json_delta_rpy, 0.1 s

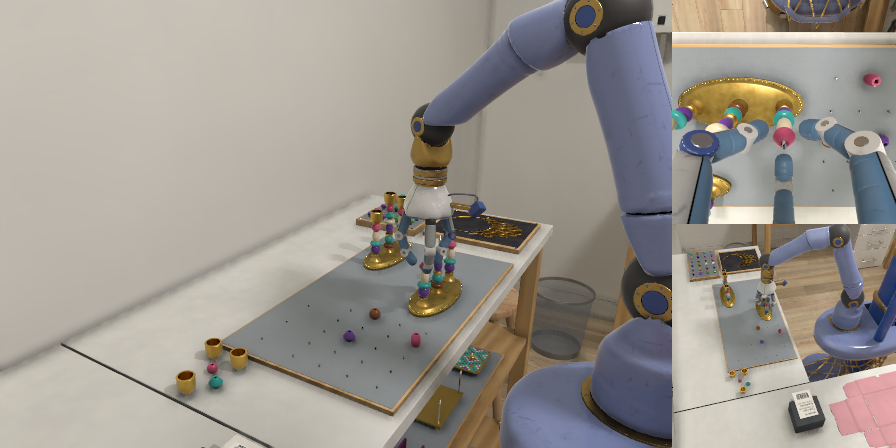R 443 -156 935, 0 0 -100, 50 86 0, 33, tips 0 -25 147, 21 12 147, -21 12 147. Base. Camera 92 715 1330, 50 -80 -33, -85 -53 0

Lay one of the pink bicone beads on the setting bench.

{"arm": {"position": {"x": 0.6, "y": -0.2, "z": -1.6}}}
